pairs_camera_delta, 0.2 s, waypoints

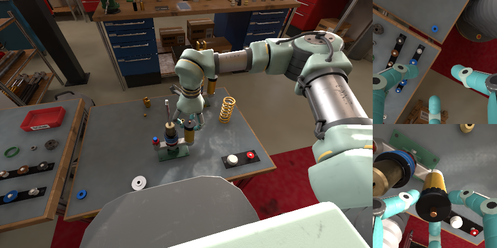R 15 -2 601, 0 65 76, 96 -20 17, 44, tips 0 -32 146, 25 14 146, -25 14 146. L -438 46 269, 0 64 77, 96 22 -18, 52, tips 0 34 147, 29 -17 147, -29 -17 146. Base. Head -13 50. Camera 1367, 0 -64 -77

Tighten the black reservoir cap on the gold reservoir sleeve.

R: position x=+0 y=-1 z=+0 rotation rx=+0.4 ry=+23.9 rz=+28.0 grip=-15 thumb thumb_x=+0 thumb_y=+14 thumb_z=-5 index index_x=-14 index_y=-7 index_z=-6 middle middle_x=+15 middle_y=-9 middle_z=-7 | L: position x=+0 y=+0 z=+0 grip=-1 thumb thumb_x=+0 thumb_y=+0 thumb_z=+0 index index_x=+0 index_y=+0 index_z=+0 middle middle_x=+0 middle_y=+0 middle_z=+0 | base forward=+0 left=+0 turn_left=+0.0
